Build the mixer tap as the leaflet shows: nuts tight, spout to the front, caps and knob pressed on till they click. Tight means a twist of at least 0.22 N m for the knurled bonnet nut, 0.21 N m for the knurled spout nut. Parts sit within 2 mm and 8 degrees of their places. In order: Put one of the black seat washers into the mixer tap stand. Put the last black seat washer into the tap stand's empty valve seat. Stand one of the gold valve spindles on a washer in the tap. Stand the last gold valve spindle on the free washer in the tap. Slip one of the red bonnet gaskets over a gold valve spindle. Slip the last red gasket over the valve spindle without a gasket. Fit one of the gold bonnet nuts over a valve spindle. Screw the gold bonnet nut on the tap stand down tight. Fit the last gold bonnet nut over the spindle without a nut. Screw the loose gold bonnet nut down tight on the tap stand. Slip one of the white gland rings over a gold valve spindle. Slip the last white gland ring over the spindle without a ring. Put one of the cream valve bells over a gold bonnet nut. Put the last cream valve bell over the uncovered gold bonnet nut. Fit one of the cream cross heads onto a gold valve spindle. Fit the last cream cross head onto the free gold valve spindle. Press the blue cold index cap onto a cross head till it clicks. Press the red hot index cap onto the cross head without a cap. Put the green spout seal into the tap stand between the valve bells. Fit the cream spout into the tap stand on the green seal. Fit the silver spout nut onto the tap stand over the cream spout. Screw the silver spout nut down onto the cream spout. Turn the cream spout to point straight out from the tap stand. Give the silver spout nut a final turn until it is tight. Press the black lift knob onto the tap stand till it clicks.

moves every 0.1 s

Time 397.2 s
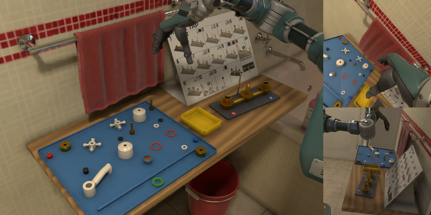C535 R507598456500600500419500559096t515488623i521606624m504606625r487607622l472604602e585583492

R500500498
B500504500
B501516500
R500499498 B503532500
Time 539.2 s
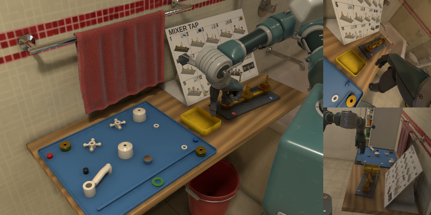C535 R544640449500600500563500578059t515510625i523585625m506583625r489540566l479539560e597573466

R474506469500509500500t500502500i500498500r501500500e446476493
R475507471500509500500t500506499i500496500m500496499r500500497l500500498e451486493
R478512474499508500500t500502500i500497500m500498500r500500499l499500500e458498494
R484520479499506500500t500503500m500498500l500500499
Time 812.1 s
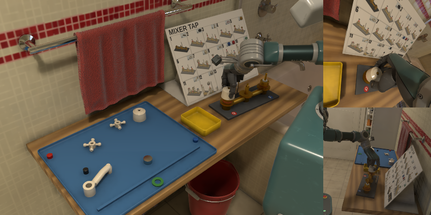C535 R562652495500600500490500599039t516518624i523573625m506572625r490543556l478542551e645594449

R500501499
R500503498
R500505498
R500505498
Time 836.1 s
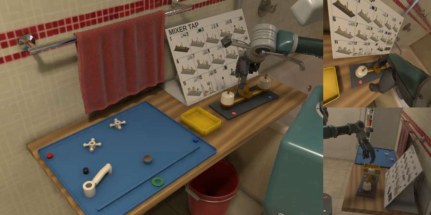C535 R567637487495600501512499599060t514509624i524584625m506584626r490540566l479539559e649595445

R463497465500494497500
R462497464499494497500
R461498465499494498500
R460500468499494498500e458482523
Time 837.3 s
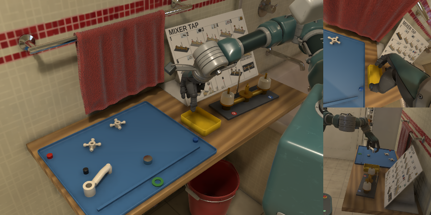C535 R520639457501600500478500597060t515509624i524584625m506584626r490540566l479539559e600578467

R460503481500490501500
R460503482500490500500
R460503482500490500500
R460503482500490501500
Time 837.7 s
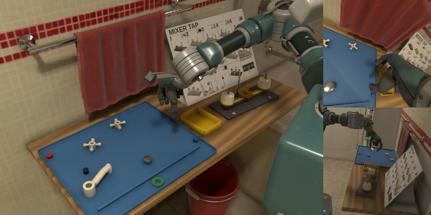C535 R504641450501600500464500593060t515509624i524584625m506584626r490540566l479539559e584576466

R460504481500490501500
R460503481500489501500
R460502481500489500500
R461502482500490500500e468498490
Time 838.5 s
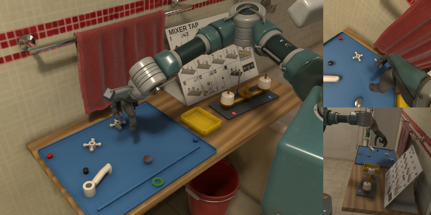C535 R471645438501600500439501579060t515509624i524584625m506584626r490540566l479539559e557577459

R460513504501489501500
R460513505501489501500
R462514505500490500500
R465515505500492501500
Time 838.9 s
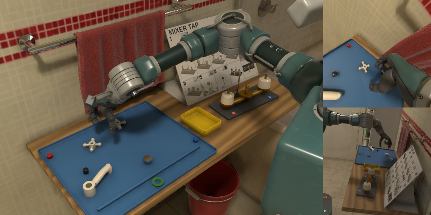C535 R455650440501600500428501569060t515509624i524584625m506584626r490540566l479539559e548582455

R472517504500494501500
R482520503
R490519502
R495515502
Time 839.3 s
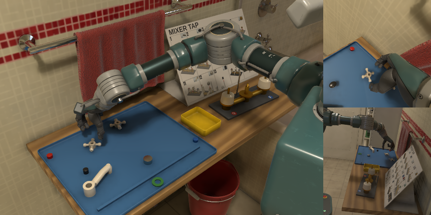C535 R446658442501600500424501565060t515509624i524584625m506584626r490540566l479539559e542587451

R497509500
R499504499
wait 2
Ri499501500m500499499
Rt500496501i498506501m499491498
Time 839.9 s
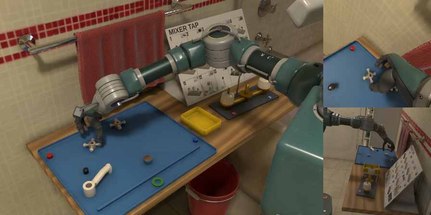C535 R445660442500600500424500565060t515509624i524584625m506584626r490540566l479539559e541589451

Rt500488501i495514501m498473483
Rt500482500i494518499m499465465
Rt501483498i494514497m501471454
hold
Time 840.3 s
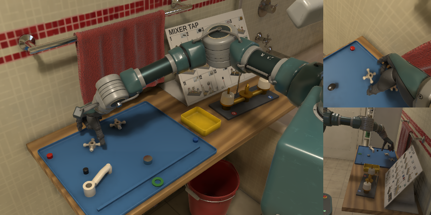C535 R445660442500600500424500565068t515492624i517603625m505547591r490540566l479539559e541589451

Ri498503499
Rm500499495
hold
R500500499t500504501i500495501m500500499
R500501499i500496501r500500499
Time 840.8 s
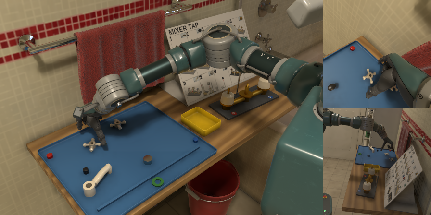C535 R445660442500600500424500565070t515489623i516604624m506543574r490540566l479539559e541589451

R500503498t500501500i499500500r500501500
R500506497t499504501i499497501r500501500
R499508497t500509501i500491501r500500501
R499509498t500514501i500486501
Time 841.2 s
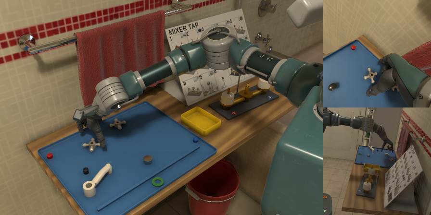C535 R445663442500600500424500565061t515494625i515598626m506543574r490541566l479539559e540590450

R499509499t500511500i500489500
R500510499t500509499i500490499
R500510498t500509500i500490500
R500509498t500511500i500489500r500500499
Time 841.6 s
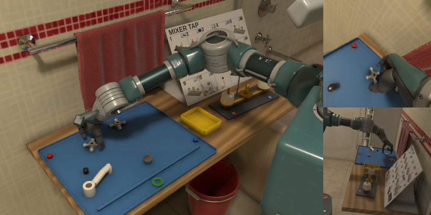C535 R444667442500600500424500565040t515508624i515584625m506543574r490540567l479539559e540593450

R500507498t500511500i500488500
R500505498t500509500i500495500
Rt500503500i500495500
R501501499t500501499i500495499
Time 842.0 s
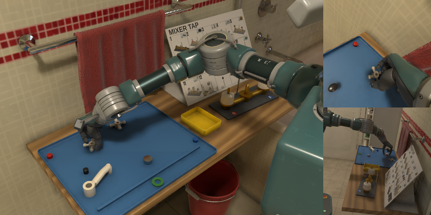C535 R444669441500600500424500565024t515519625i515574626m506543574r490540566l479539559e539594449

R501500499i500498500
Rt500501500i500499500
Rt500506500i500495500m500500499r500500499l500500499
Rt500504500i500495500m500501500r500500501l500499500
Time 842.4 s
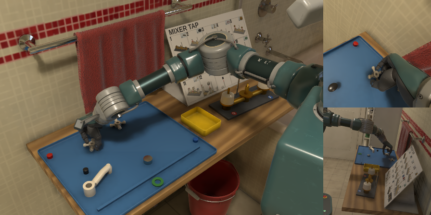C535 R444670441500600500424500565019t515522624i515569625m506543574r490540565l479539559e539594449

Rt500504500i500495500r500500501
Rt500504500i500496500m500500501l500500501
Ri500495500
Rt500504500i500495500
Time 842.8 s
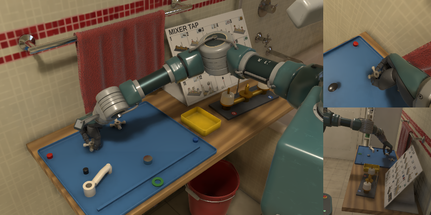C535 R444669441500600500424500565012t515526624i516564626m506543574r490540567l478539560e539594449

Rt500504500i500495500
Ri500495500
Rt500501500i500498499r500500499
Rt500505499i501494498m500500498r500500498l501500499
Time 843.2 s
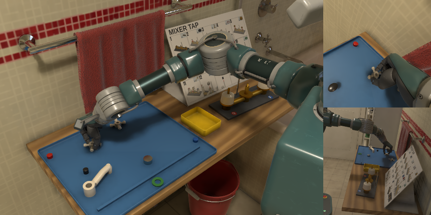C535 R444669441500600500424500565010t515527625i515561626m506543574r490540566l478539560e539594449

Rt500509498i501491497m500500497r500500497l501500497
Ri501492498r500500497
Rt500510498i501491498m500500497r500500497l501500497
Rt501510497m500500497r500500497l501500497
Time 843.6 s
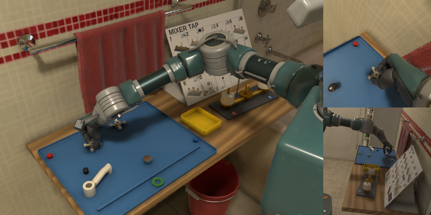C535 R444669441500600500424500565009t515528624i515560626m506544571r490540563l479539556e539594449

Rm500500497r500500497
Ri502490497m500500497r500500497l500500498
Rm500500497r500500497l500500498
Rt501510498m500500497l500500498
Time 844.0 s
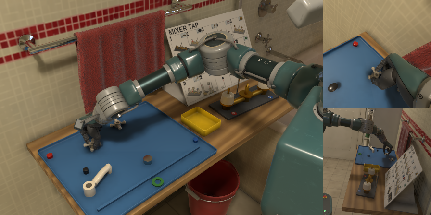C535 R444669441500600500424500565008t515529624i516560626m506544567r490540559l479539553e539594449

hold
Rm500500497r500501498l500501498
hold
hold
Rm500501498r499502499l500501499
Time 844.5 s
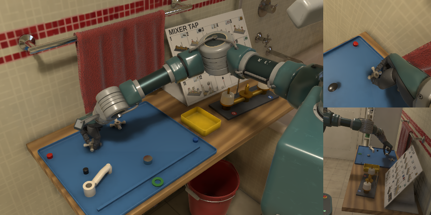C535 R444669441500600500424500565009t515529624i516560626m506545563r490541556l478541551e539594449

hold
hold
R500496499
R501491499
R502484499
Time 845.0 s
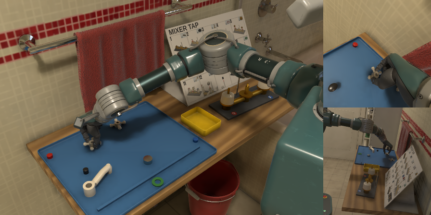C535 R445667441500600500424500565009t515529624i516560626m506545562r490542556l478541551e539593450

R506481499501501500500
R515480499501503500500
R526481499500506500500
R533481500500508500500
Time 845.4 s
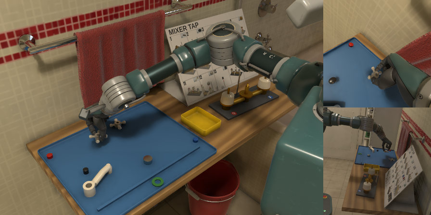C535 R452660442499600500428499570009t515529624i516560626m506545562r490542556l478541551e544588453

R535482500500509500500
R535482500500509499500
R535483500500509499500
R535484502500508499500
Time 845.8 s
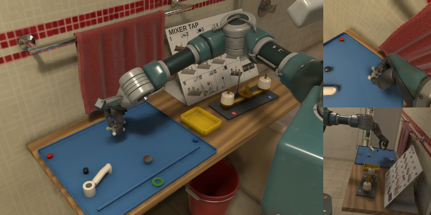C535 R466653442499600501437499578009t515529624i516560626m506545562r490542556l478541551e553583458

R535486505500509499500t502510498r500501499l500501500
R535487510500509499500
R535490512500509499500e527491510
R534492515500509500500
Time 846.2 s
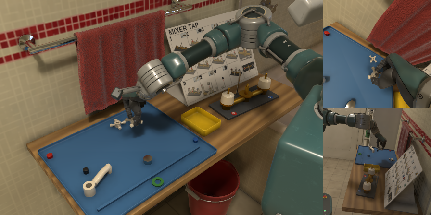C535 R480648447500600500447499585009t516529625i516560626m506545562r490543556l478542551e564580462

R533493517500509500500
R534494519500509499500
R535492519500509499500t501508497i500492497
R535492517500509500500t501505498i500495498m500500501r500500501l501499501
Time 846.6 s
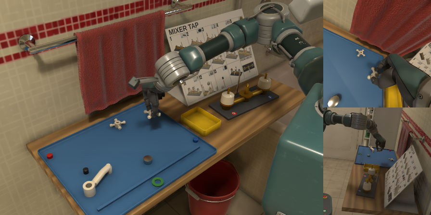C535 R494645455500600500459500591009t516529624i515560625m506545562r490543556l478542551e577579466

R535493516500509500500t501504499i500496499m500499503r500499502l501499502
R534494516500509499500m500499504r500499503l501499503
R533493517500509499500t500504499r500499503
R533493518500509500500m500500502l500499502
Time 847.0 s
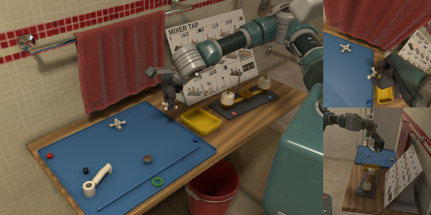C535 R508643462500600500470500596009t517529624i515561626m507544566r490542559l479541553e590579467

R534493518500509500500
R533493518500509500500
R532492518500509499500
R533492518500509499500
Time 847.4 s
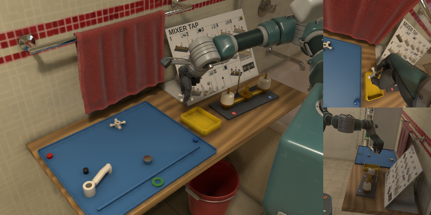C535 R521640470500600500483500599009t516529624i515561626m507544567r490541560l478540554e604580466

R533493517500509500500
R534494517501509500500
R533494517501509500500
R533495517500509499500
